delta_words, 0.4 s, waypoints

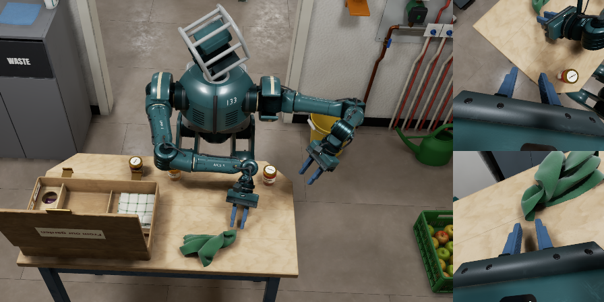R 87 1564 1015, -18 62 -76, -97 0 23, 26. L 321 1396 1109, -47 85 -26, -48 0 88, 40. Base. Camera 1586, 2 75 66, 100 -3 0

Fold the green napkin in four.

R left 4 near 30 tipaway 0 L right 0 B500500500
